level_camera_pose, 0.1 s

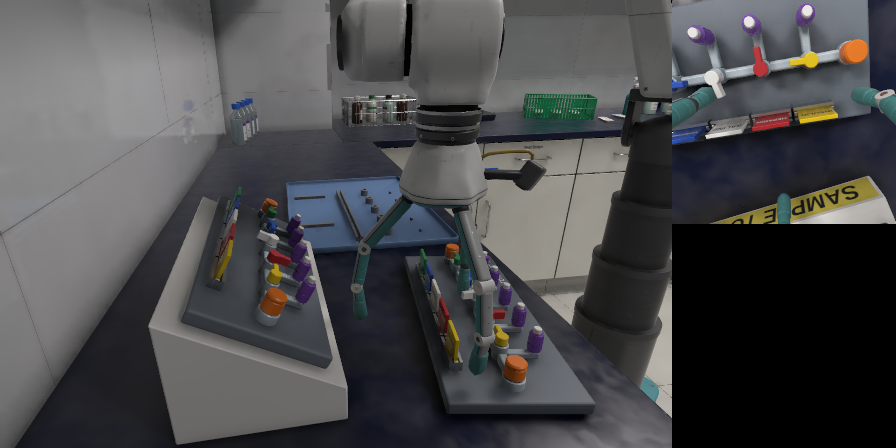R 104 280 395, 0 100 0, -66 0 -76, 149, tips 0 -81 200, 70 40 200, -70 40 200. Base. Camera 326, -1 38 92, 100 2 0
R526570349500600500434500424149t500500500i500500500m500500500 B500500500

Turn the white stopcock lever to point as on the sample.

R526569349
